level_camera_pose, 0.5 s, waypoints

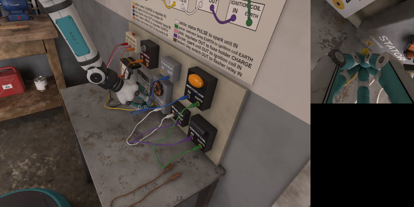R -13 498 675, 71 67 20, 31 -4 -95, 6, tips 0 -12 147, 7 -3 144, 8 9 147, -4 9 146, -9 -5 146. Base. Camera 553, 3 59 80, 100 -5 0
R497624419571567520531496405006t500500500i500500500m500500500r500500500l500500500 B500500500

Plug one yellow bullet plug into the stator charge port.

R497624419571567520531496405000t500509495i493503495m491490492r504490494l509506494
